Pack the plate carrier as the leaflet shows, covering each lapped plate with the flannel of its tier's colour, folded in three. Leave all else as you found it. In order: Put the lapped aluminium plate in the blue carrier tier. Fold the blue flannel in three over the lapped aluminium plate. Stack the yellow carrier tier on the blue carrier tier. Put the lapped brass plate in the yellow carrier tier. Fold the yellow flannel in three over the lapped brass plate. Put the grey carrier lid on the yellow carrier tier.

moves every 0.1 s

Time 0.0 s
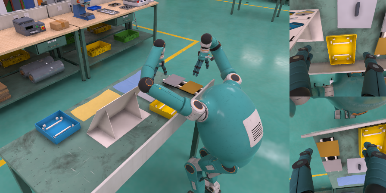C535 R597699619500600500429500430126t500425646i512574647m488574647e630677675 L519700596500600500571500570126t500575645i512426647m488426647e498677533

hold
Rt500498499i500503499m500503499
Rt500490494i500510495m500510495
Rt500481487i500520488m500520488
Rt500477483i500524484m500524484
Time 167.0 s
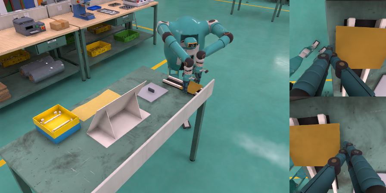C535 R579751639504600503434505425000t500521644i512523657m488524658e541669698 L603751666497600496433495426000t500480644i512480657m488478658e664674710

R506501508e503492501 L494503493t500481487
R508500509e502492500 L493501491t500483489
R508501509e500495500 L491501491t500482487
R509500509501500500500m500489499e500495500 L491500490t500484489m500510499
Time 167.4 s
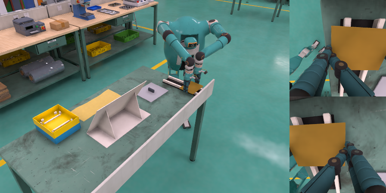C535 R581751641503600502434504425000t500523643i512527658m488528658e542666699 L601752664498600497434497425000t500478643i512476658m488475658e659675710

R509501509i500481498 L491500491t500483488i500516497m500511499
Ri500478497 Lt500485490i500520497m500511499
Ri500471496m500480498 Li500522496m500513499
Ri500468495m500479498 Li500525495m500513499
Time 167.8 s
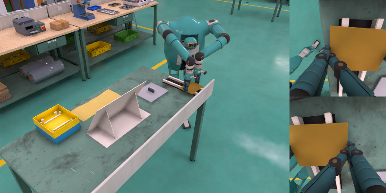C535 R581751642502600502433503426000t500525641i512531658m488531658e542665699 L600752663499600498434498425000t500476642i512473658m488472658e657676710

Ri500466494m500475497 Li500527494
Ri500463493m500474496 Li500529493
Ri500461492m500472496
Ri500460490m500469494 Li500528494m500513499
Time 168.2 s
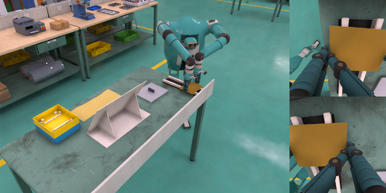C535 R581751642502600501433503426000t500525641i512529658m488529658e542665699 L600752663499600498434498425000t500475641i512472658m488471658e657676710

Ri500458489m500467493 Li500531492m500514499
R509499508i500456488m500465492 L494497495i500534492m500513499
R510495508m500464491 L494493495i500536491m500517498
R510491508i500455487m500462490 L495489495i500538490m500516499
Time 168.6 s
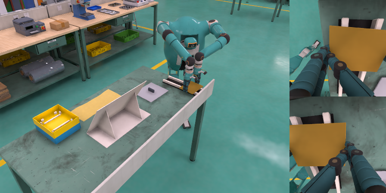C535 R581751642502600501433502426000t500524642i512527658m488526658e541664698 L600752663499600498434498425000t500475641i512472657m488470658e657675709

R510489508i500454486m500460489 L494485495i500540489m500521498
R510482509i500452485m500459488 L493477495i500542489m500522497
R511474509i500451483m500457487 L492468495i500543488m500523497
R511464509i500450482m500456486 L492459494i500545487m500525496
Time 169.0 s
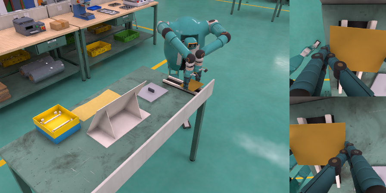C535 R581744641502600501433502426000t500523642i512525658m488524658e540660699 L601745663499600498434498425000t500474641i512472658m488471658e659671710

R511459509i500448481m500454485e501477506 L491453494i500547485m500527495
R512461510i500447480m500453483e503478506 L492454493i500549484m500529494
R512466510i500446479m500452482 L492458493i500551483m500532493
R512477510i500444477m500450481 L492470494i500553482m500535492
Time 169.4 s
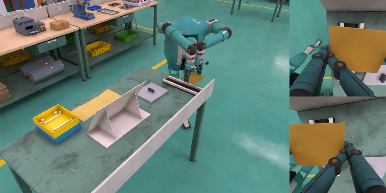C535 R580728641501600501433501426000t500523643i512524658m488523657e539651701 L601729663499600498434498425000t500474641i512473658m488472658e659663711

R512489510i500445478m500449480 L491482494i500554481m500537491
R513497510i500445477m500448479 Lm500539490
Ri500446478 Lm500541489
Lm500543487
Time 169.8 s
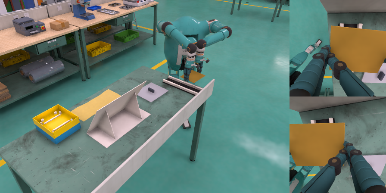C535 R580725641501600501433501426000t500523643i512523658m488522657e539650702 L601726663499600499434499425000t500475641i512474658m488473658e659662711

Li500553480m500545486
Ri500445477 Lm500546485
Ri500446478 Lm500548484
R514499518 L491494501m500550483
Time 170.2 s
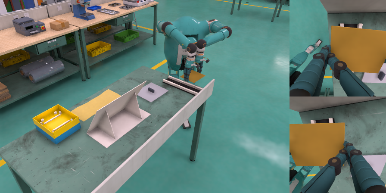C535 R580725641501600501433501426000t500523643i512523658m488523657e539650702 L601726663500600499433499425000t500475641i512476658m488475658e659662711

R513499529i500445477 L491494513m500551482
R513498543i500446478 L491493526i500552480m500552480e516487504
R513499553e482471512 L492492536m500553479
R513499559i500445477e484470514 L493492541m500553479
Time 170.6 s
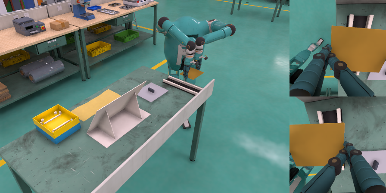C535 R580725655501600501433501426000t500523643i512523658m488523657e532641705 L601726678500600499433499426000t500476642i512477657m488476657e666658712

R513499560i500446478e486473515 L493493540m500553479
R513499558i500445477e489476514 L492494538
R513498556i500446478e492478514 L492494537
R512499553i500445477e495482512 L492494533
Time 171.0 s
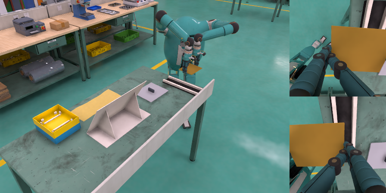C535 R581726675501600501433501426000t500523643i512523658m488523657e527631711 L602727698500600499433499426000t500476642i512477657m488476657e672654715

R512496547i500446478 L492491527
R511498535 L491492515
R510499521i500445477 L491493501
Ri500446478
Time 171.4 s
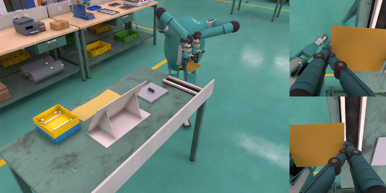C535 R581726683501600501433502426000t500523643i512523658m488523657e526626714 L602726706500600499433499426000t500476642i512477657m488476657e674652716

R510498510
hold
hold
Ri500445477 B498498499
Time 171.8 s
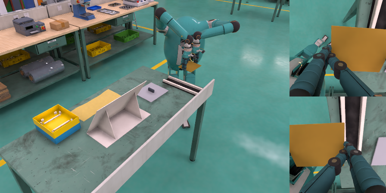C535 R581725683501600501433502426000t500523643i512523658m488523657e526626714 L602726706500600499433499426000t500476642i512477657m488476657e674652716

Ri500446478 B495494497
B490488495
Ri500445477 B485481493
Ri500446478 B480475490
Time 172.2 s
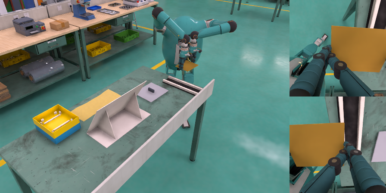C535 R573726688501600501432502427000t500523643i512523658m488523657e520626718 L594726710500600500432499427000t500476642i512477657m488476657e668652718

B476471488
Ri500445477 B473469487
Ri500446478 B471466486
B471465486
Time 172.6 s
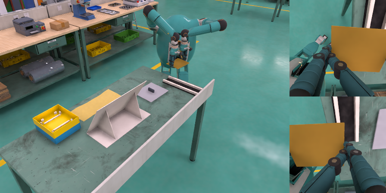C535 R554725699501600501429502430000t500523643i512523658m488523657e503626731 L576726721500600499429499430000t500476642i512477657m488476657e651652725

Ri500445477 B471465486
Ri500446478 B472466486
B474469487
Ri500445477 B477473488
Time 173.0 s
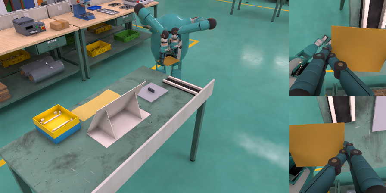C535 R534725711502600501426502433000t500523643i512523658m488523657e485626746 L557726732500600499426500433000t500476642i512477657m488476657e632652734

Ri500446478 B480477490
B485482493
Ri500445477 B490488495
Ri500446478 B495494497
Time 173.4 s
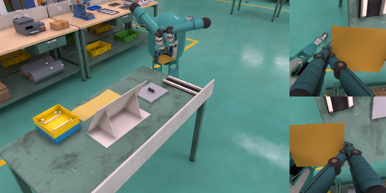C535 R525725718502600501425502434000t500523643i512523658m488523657e475626754 L549726738500600499425500434000t500476642i512477657m488476657e622652739

hold
Ri500445477
Ri500446478
hold
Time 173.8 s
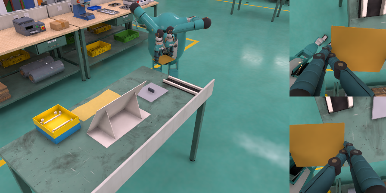C535 R526726718501600501425502434000t500523643i512523658m488523657e475626755 L549726738500600499425499434000t500476642i512477657m488476657e622652739

Ri500445477 L489493492
Ri500446478
hold
Ri500445477
Ri500446478
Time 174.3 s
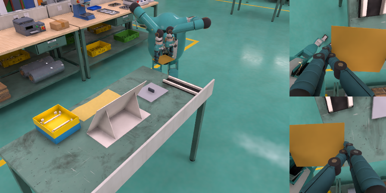C535 R525726718501600501425502434000t500523643i512523658m488523657e474626755 L549726738500600499425499434000t500476642i512477657m488476657e622652739

hold
Ri500445477 B498497499
Ri500446478 B494490497
B489483495
Ri500445477 B488480495
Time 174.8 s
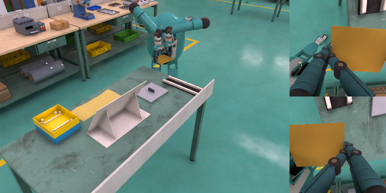C535 R522726720501600501424502435000t500523643i512523658m488523657e470626758 L545727740500600500424499435000t500476642i512477657m488476657e618652741

R509497511i500446478 B491485496
hold
Ri500445477
Ri500446478
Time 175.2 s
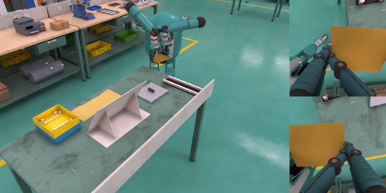C535 R516725723502600501424502435000t500523643i512523658m488523657e466626761 L540726743500600499424500435000t500476642i512477657m488476657e613652743

hold
Ri500445477
Ri500446478
hold
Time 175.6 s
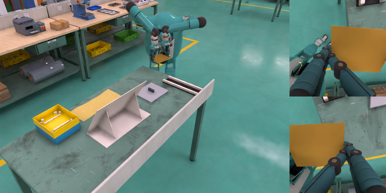C535 R516725723502600501424502435000t500523643i512523658m488523657e466626761 L540726743500600499424499435000t500476642i512477657m488476657e613652743

Ri500445477
Ri500446478
hold
R511496509i500445477 L489491492 B499499500
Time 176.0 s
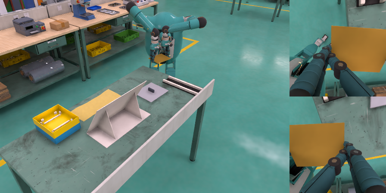C535 R517725723501600501424502435000t500523643i512523658m488523657e466626761 L540726743500600499424500435000t500476642i512477657m488476657e613652743

R512496509i500446478 B497493499
B494485498
B491479497
Ri500445477 B491478497
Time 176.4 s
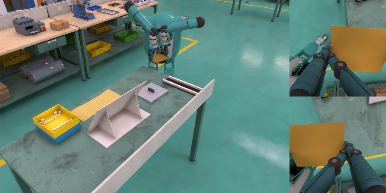C535 R511725725501600501423502436000t500523643i512523658m488523657e461626764 L535726745500600500423500436000t500476642i512477657m488476657e608652745

Ri500446478 B492482497
B496491499
hold
Ri500445477
